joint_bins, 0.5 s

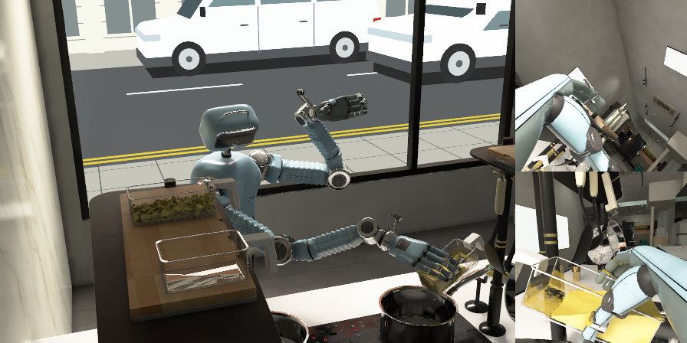R joints 65 9 -8 56 -25 -47 86, 842 -97 191, 61 38 -69, 73 -61 32, 81, tips 16 40 128, 25 139 128, 6 137 128, -12 137 123, -28 149 107. L joints 67 44 18 137 49 -86 113, 430 122 596, 27 -96 7, -91 -28 -29, 108, tips 16 -23 126, 25 -155 127, 7 -155 127, -11 -156 122, -28 -156 103. Torso joints 410. Camera 1171 -1759 1050, -47 82 -32, 87 49 -3

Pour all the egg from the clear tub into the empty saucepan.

109 138 125 154 148 148 150 156 128 128 128 128 128 128 128 128 128 128 128 128 128 128 128 128 128 128 128 128 128 128 255 128 128 128 128 128 128 128 128 128 128 128 128 128 128 128 128
